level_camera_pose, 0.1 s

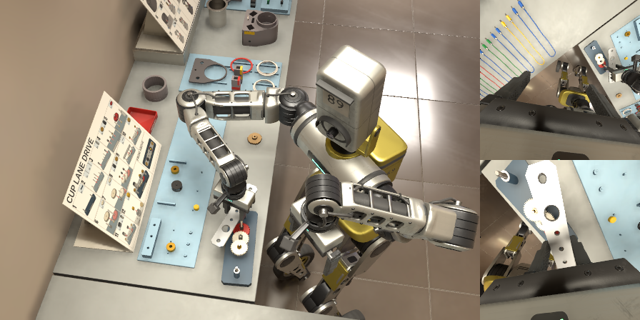R -27 1355 789, 0 100 0, -88 0 47, 40. L 141 1008 501, 0 100 0, -52 0 85, 110. Base. Camera 1482, -1 81 59, 100 1 0
R493839447500600500412500547040 L535752375500600500448500585110 B500500500

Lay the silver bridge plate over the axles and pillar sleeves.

R495839440500600500404500527000
